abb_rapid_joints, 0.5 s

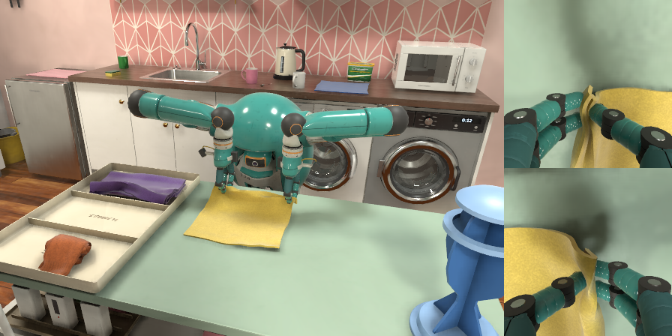R joints 141 51 -84 109 -69 86 87, 437 -21 858, -2 0 -100, -100 0 2, 0, tips 0 -9 143, 12 9 145, -12 9 145. L joints 139 82 -87 122 -68 88 68, 438 195 859, -2 0 -100, 100 -1 -2, 2, tips 0 9 143, 12 -11 146, -12 -10 145. Torso joints 279. Base. Camera 1433 367 1408, -88 -26 -41, -29 96 1
T_ROB_R: MoveAbsJ [140.9,51.4,-83.9,109.0,-68.6,85.9,86.8], vmax, fine, tool0;
T_ROB_R: g_MoveTo 0.5;
T_ROB_R: Set_thumb [0.0,-8.6,142.6];
T_ROB_R: Set_index [11.5,8.6,145.1];
T_ROB_R: Set_middle [-11.5,9.3,145.1];
T_ROB_L: MoveAbsJ [138.9,81.9,-87.1,121.6,-68.4,88.1,67.9], vmax, fine, tool0;
T_ROB_L: g_MoveTo 2.5;
T_ROB_L: Set_thumb [0.0,9.2,143.2];
T_ROB_L: Set_index [11.5,-10.8,146.0];
T_ROB_L: Set_middle [-11.5,-10.0,145.4];
Set_torso [278.7];
Set_base [0.0,0.0,0.0];

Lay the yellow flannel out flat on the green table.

T_ROB_R: MoveAbsJ [140.4,51.7,-83.7,113.9,-68.5,84.3,91.0], vmax, fine, tool0;
T_ROB_R: g_MoveTo 0.0;
T_ROB_R: Set_thumb [0.0,10.2,132.4];
T_ROB_R: Set_index [11.5,-6.8,137.6];
T_ROB_R: Set_middle [-11.5,-6.6,137.6];
T_ROB_L: MoveAbsJ [139.0,83.8,-87.6,127.3,-68.5,86.4,71.3], vmax, fine, tool0;
T_ROB_L: g_MoveTo 0.0;
T_ROB_L: Set_thumb [0.0,-10.7,131.8];
T_ROB_L: Set_index [11.5,7.1,137.3];
T_ROB_L: Set_middle [-11.5,6.8,137.3];
Set_torso [281.3];
Set_base [-0.1,-0.1,0.0];
